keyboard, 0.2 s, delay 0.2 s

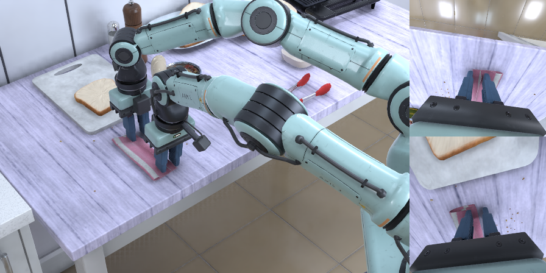R -182 906 1160, 0 100 0, 81 0 59, 24. L -108 904 1050, -12 98 16, -80 0 -60, 24. Camera 921, -2 62 78, 100 3 0

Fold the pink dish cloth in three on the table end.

R> r15 s1 L> d1 r14 w1 x1
